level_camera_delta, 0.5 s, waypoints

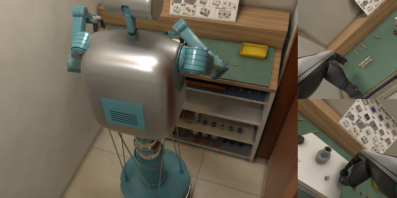R 100 1049 1335, -2 100 2, 42 -1 91, 16, tips 15 25 124, 15 69 126, 7 43 74. L -403 992 1455, 0 100 0, -32 0 -95, 96, tips 15 12 123, 21 -106 124, 4 -106 125. Base. Camera 1984, -8 74 66, 99 10 0

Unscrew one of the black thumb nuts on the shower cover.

R501501499500499500501t500500500i500500500m500500500 L501500500
